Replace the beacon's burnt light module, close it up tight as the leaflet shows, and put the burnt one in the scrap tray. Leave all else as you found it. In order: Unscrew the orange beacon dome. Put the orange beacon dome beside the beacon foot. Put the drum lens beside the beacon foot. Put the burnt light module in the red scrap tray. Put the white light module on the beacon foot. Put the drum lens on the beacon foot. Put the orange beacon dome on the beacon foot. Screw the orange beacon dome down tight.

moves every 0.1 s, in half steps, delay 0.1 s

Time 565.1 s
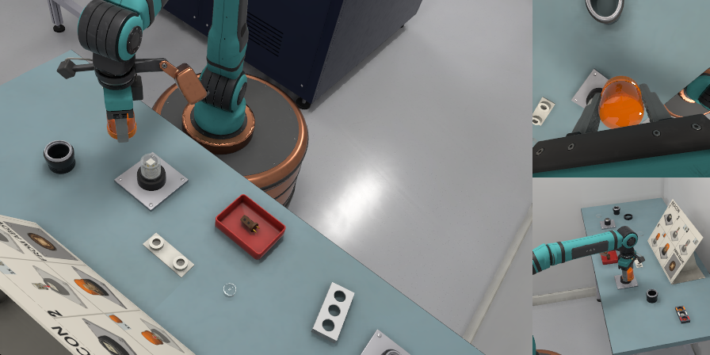C552 R458689417499600500472500596056

R530496477498454499500
R530498477498454499500
R533498476500454500500
R534498474500454500500
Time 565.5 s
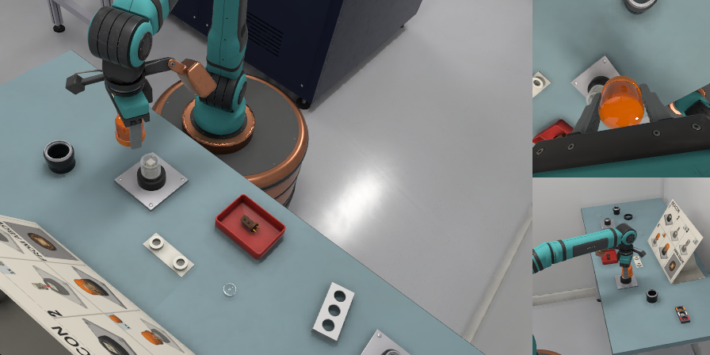C552 R463689413500600499448501585056

R533498476500456500500
R533498476500456500500
R530498477500456500500
R530500477500456500500
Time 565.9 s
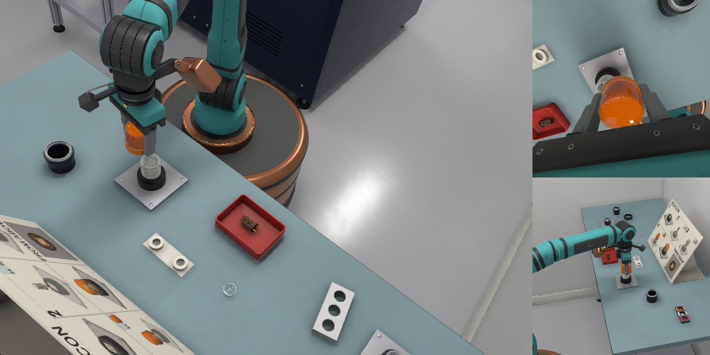C552 R469690408500600499428500570056

R525508480500466500500
R522514485500478500500
R514518493
R509518497
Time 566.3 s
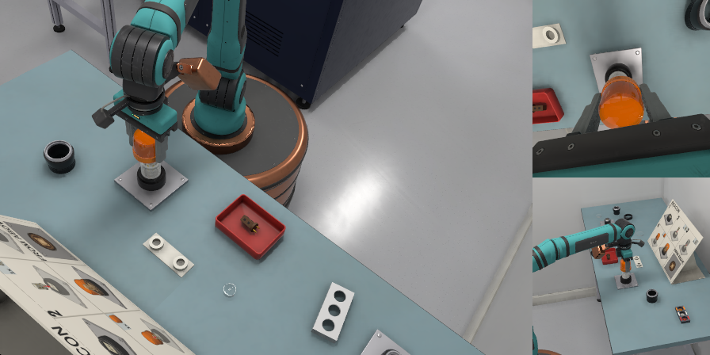C552 R473691404500600500415500553056

R504514501498498499500
R502510501
R502504501
R502500501500500500500
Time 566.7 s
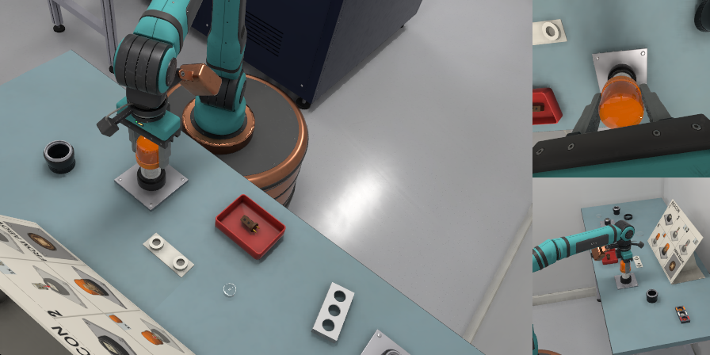C552 R474694403500600499414500551056

hold
hold
hold
R499498504
R499502504
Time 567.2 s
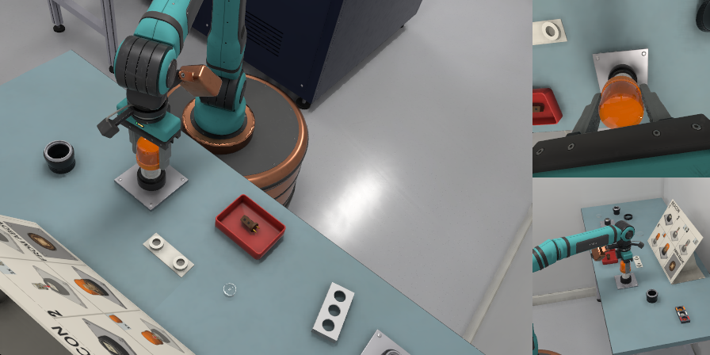C552 R474694403500600499414500551056

R498506506
R497510505
R498512503
R498512503
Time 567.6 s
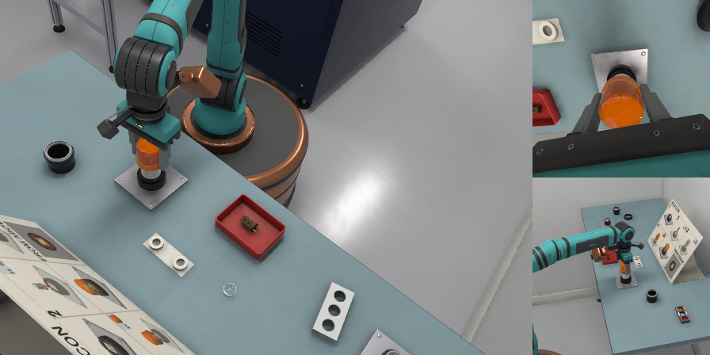C552 R474696404500600499414500551056

R499512504
R499512504
R499514504
R499514502
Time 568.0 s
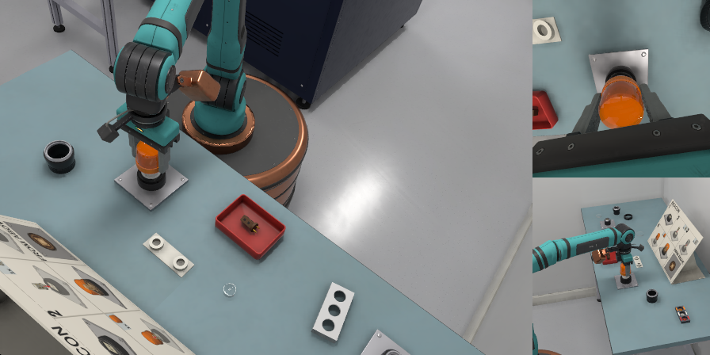C552 R474698404500600499414500551056

R499514502
R501514503
R501514503
R501512503
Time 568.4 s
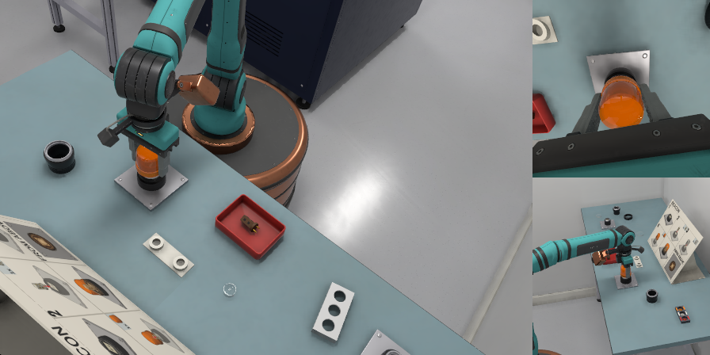C552 R473701404500600500414500551056

R501512503
R499510502
hold
hold
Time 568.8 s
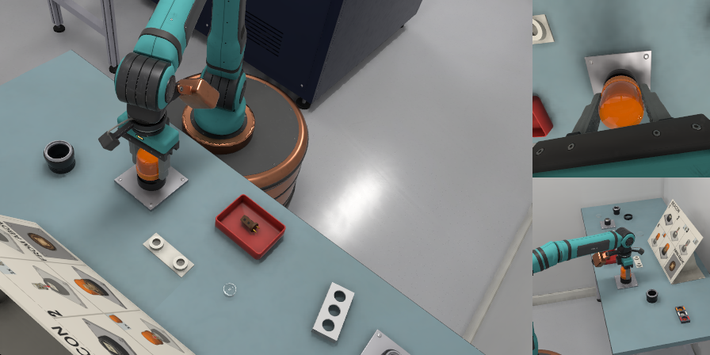C552 R473703404500600499414500551056

hold
R499498504
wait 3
R502498504
R504498505
hold
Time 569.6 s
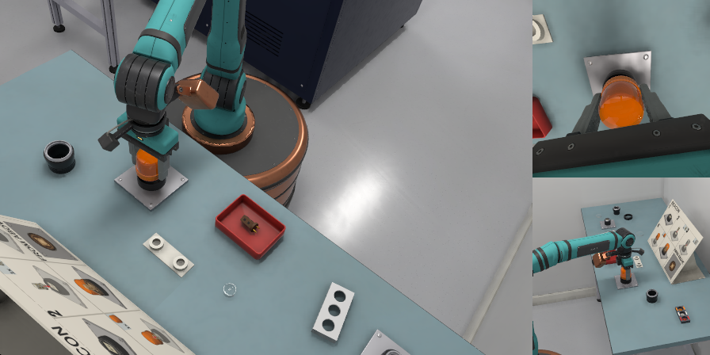C552 R473704404500600499414500551056

R502498504
R502500501
hold
R499500502
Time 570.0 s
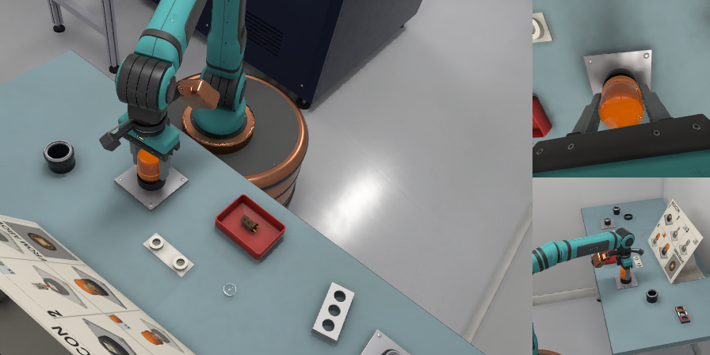C552 R474704404500600499414500551056

hold
R498500503
hold
R501502503
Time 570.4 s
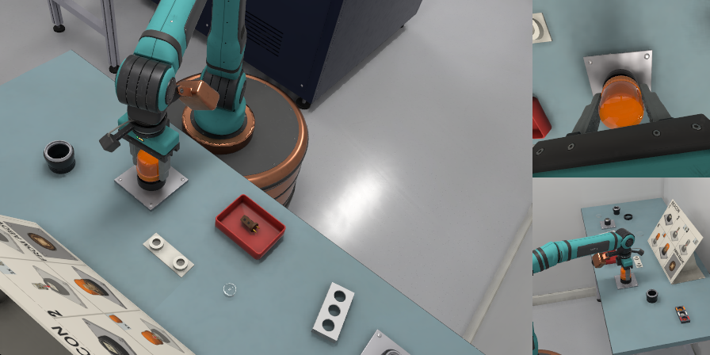C552 R474705404500600499414501551056

hold
R501496503
hold
hold
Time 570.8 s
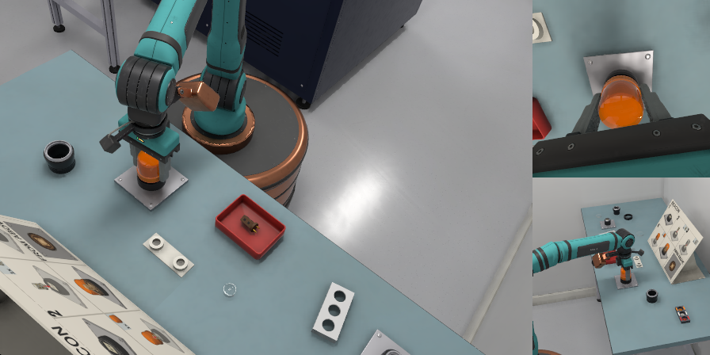C552 R474705404500600499414501551056

hold
hold
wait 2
R502498501
R503498499
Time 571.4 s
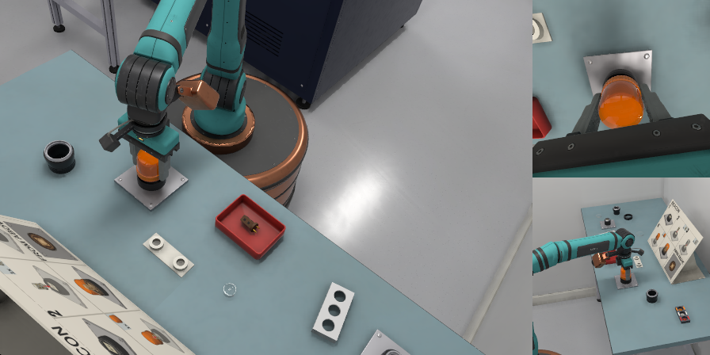C552 R474704404500600499414500551056

hold
hold
R501498503
R501500503
hold
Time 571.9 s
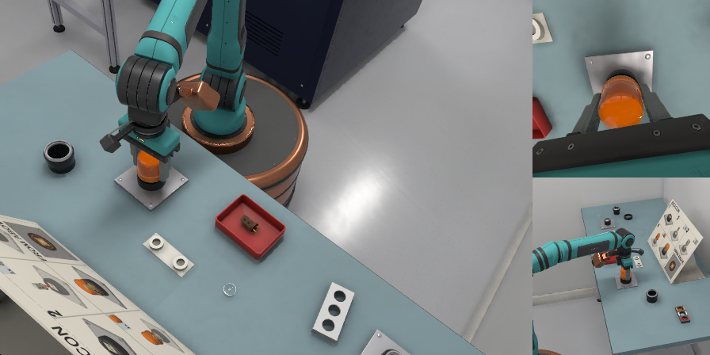C552 R474705404500600500414500551056

R501502503
hold
R502500504
hold
R502502504
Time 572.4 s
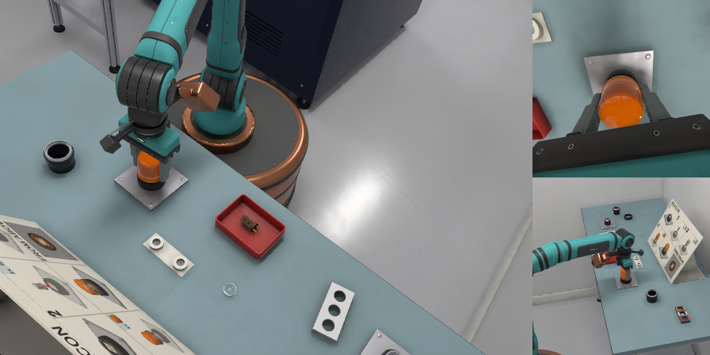C552 R474705404500600499414500551056

hold
R501496503
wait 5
R502498504500502500500
R503500502500512500500
R503500502500528500500
R503502502500548500500
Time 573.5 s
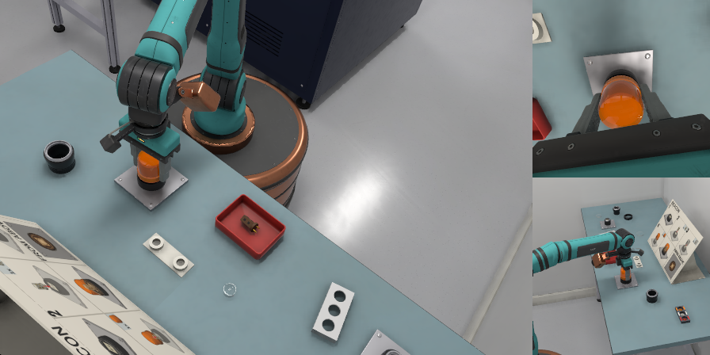C552 R474705404500600499415500553056

R501502503498566499500
R501500503498580499500
R501500503498590499500
R503500502501596498500
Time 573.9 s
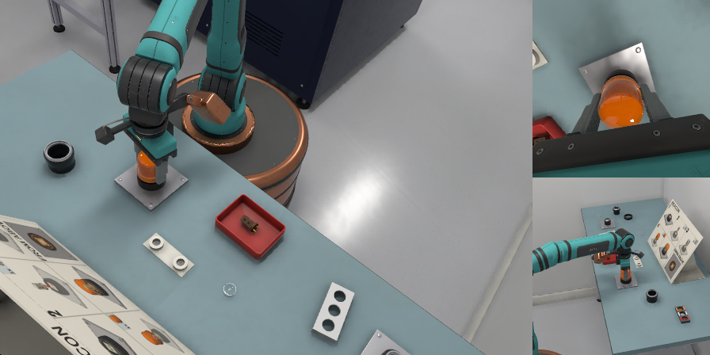C552 R474705404500600499436500577056

R503500502499600497500
R503500502499600497500
R503500502498600499500
R502500504498600499500
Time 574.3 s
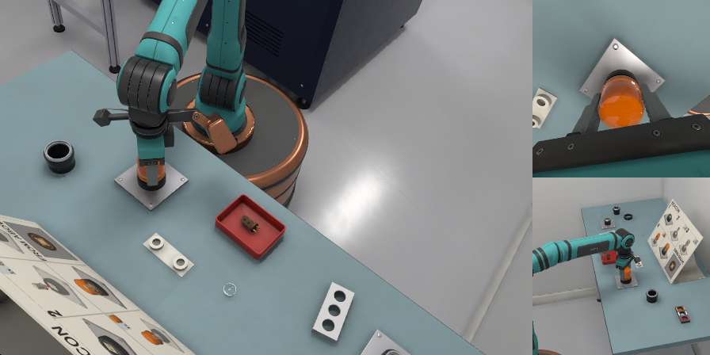C552 R474705404499600500486500599056

R502500504498600499500
R502500504498600499500
R503500502498600499500
R503500502498600499500
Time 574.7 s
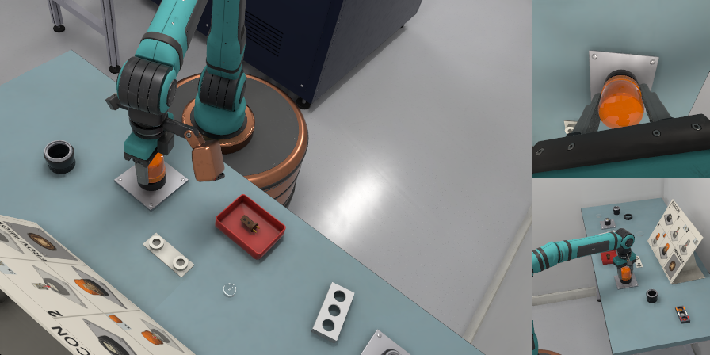C552 R474705404499600500541500591056

R503500502498600499500
R503500502498600499500
R502500504498600499500
R502500504498600499500
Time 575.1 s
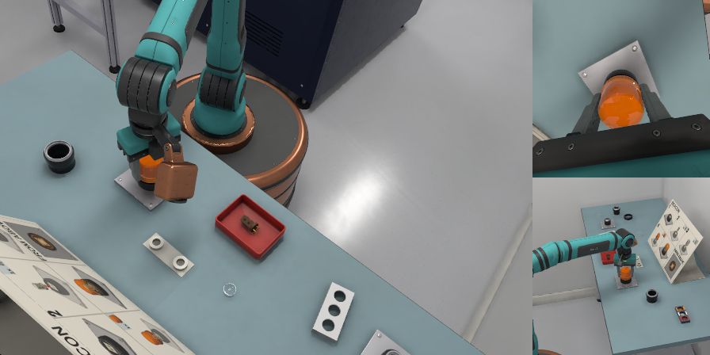C552 R474705404499600500583500555056

R502500504498600499500
R502500504500600500500
R502500504500600500500
R503500502500600500500
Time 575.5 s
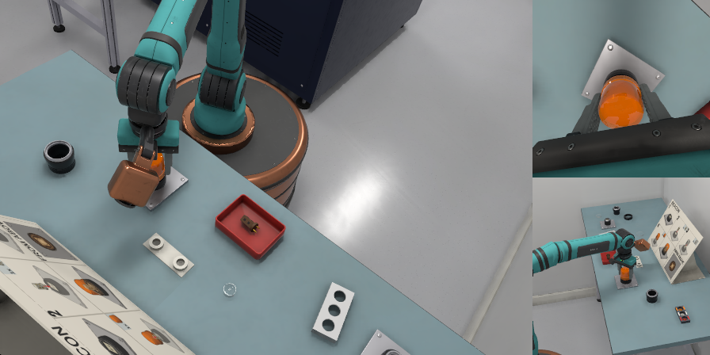C552 R474705404500600499600500502056

R503500502500600500500
R503500502500600500500
R503500502498600499500
R502500504498600499500
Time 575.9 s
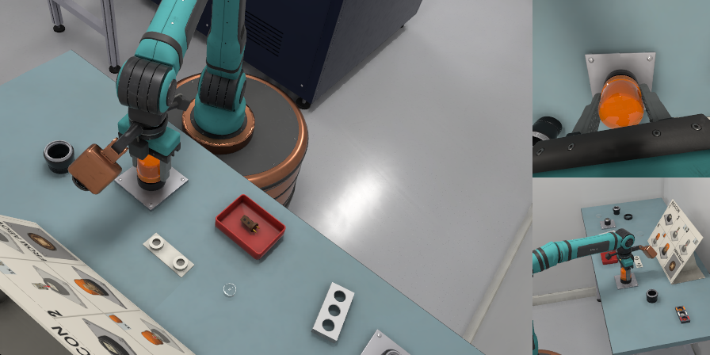C552 R474705404499600500586500449056

R502500504498600499500
R503500502499600497500
R503500502499600497500
R503500502499600497500
